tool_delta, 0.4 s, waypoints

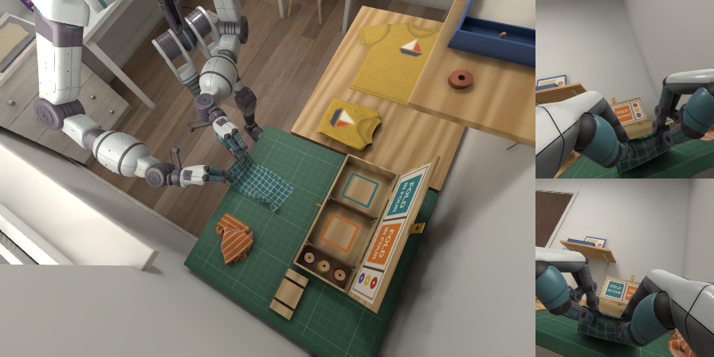R -277 813 309, 81 58 4, 56 -76 -33, 0, tips 21 46 154, 26 65 155, 8 56 79. L -236 810 376, 39 59 -70, -56 76 32, 0, tips 21 -48 154, 25 -67 155, 8 -54 87. Base. Camera 1666, -16 93 33, 99 17 0

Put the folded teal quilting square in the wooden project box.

R516594489504500502501t502518494i502484494m500500500 L497406481497500498501t502483494i503516494m501500493 B500500500
